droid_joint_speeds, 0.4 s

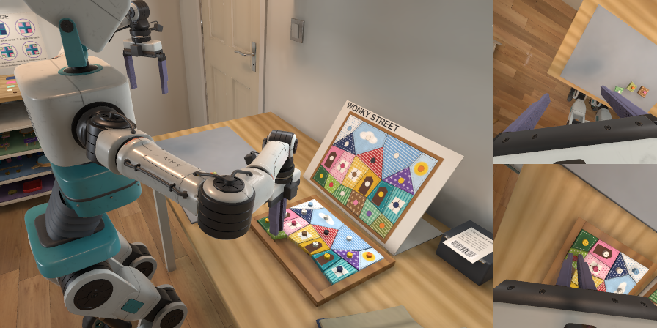R joints 74 77 -82 113 -96 84 -69, 389 -384 819, 0 0 -100, 97 25 0, 12. L joints 116 66 -84 122 -64 109 -89, 332 280 1045, 0 0 -100, 50 -87 0, 128. Torso joints 307. Base. Camera -94 -908 1451, 50 69 -52, 81 -59 0

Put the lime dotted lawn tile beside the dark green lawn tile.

[-0.01, -0.01, 0.00, -0.01, -0.01, -0.01, 0.00, 1.00, 0.00, 0.00, 0.00, 0.00, 0.00, 0.00, 0.00, 0.00, 0.000, 0.000, 0.000, 0.000]
